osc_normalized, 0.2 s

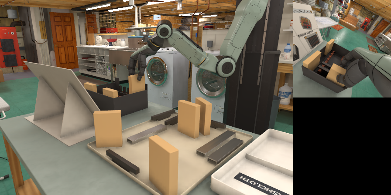R 373 -493 172, 18 -7 -98, -32 -95 1, 19, tips 20 37 148, 31 75 150, 8 75 150, -14 51 67. Base. Camera 1277 37 370, -85 -45 -28, -46 89 -2

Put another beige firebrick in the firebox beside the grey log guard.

[-0.017, 0.015, -0.091, 0.028, -0.012, -0.008, 0.93, 0.000, 0.000, 0.000, 0.000, 0.000, 0.000, 0.000, 0.000, 0.000, 0.000, 0.000, 0.000, 0.000, 0.000, 0.000]
